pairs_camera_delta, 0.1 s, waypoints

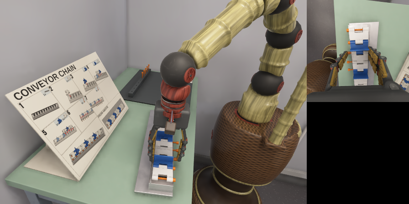R 39 162 561, -6 86 51, -99 -10 5, 72. Camera 485, 6 -86 -51

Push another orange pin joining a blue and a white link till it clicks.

position x=-2 y=-1 z=+1 rotation rx=-0.2 ry=-0.1 rz=+0.2 grip=-17
